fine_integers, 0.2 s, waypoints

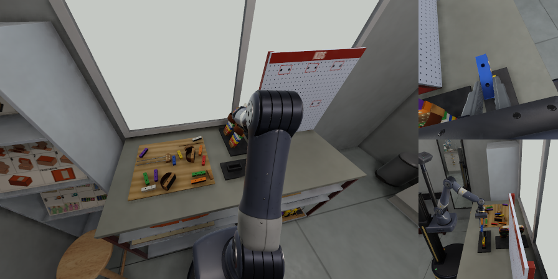R 520 -254 252, 0 -62 -79, -100 -1 0, 19. Base. Head -12 43. Camera 22 136 781, 72 -15 -68, -20 -98 0
51965,-25447,25196,18447,-18330,6340,1944,0,0,0,-2048,7493

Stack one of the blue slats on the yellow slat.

51941,-25476,24491,18445,-18329,6341,926,-3,-4,1,-2044,7494
